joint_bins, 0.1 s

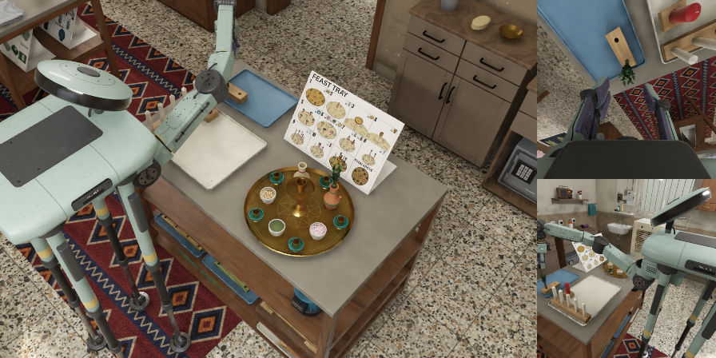R joints 7 112 -89 47 -72 99 -22, 852 234 1033, 5 12 -99, -90 43 0, 54. Torso joints 619. Base. Camera -315 -1086 2377, 46 43 -78, 69 -73 1

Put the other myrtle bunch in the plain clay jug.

126 126 126 128 127 125 129 115 128 128 128 128
